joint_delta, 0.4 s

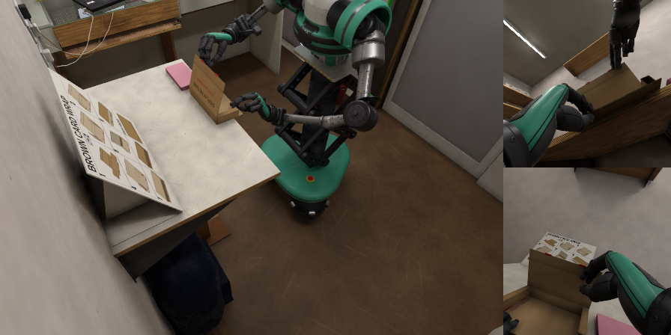R joints 43 32 -44 127 -7 -51 68, 548 3 1071, 67 47 -57, 65 0 76, 6, tips 15 36 125, 24 57 125, 6 58 125, -10 40 66, -22 39 59. L joints 45 44 -84 103 -93 -86 127, 519 121 949, 100 -6 8, 7 -7 -99, 0, tips 17 -42 124, 24 -52 126, 7 -54 124, -10 -43 56, -22 -42 50. Torso joints 230. Base. Camera 934 932 1694, -33 -55 -77, -86 52 -1

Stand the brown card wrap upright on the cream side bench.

R528364415416367469502501t500500500i500500500m500500500r500500500l500500500 L500501500502501501500500t505470484i495517492m498512493r500500500l501500500 B500500500
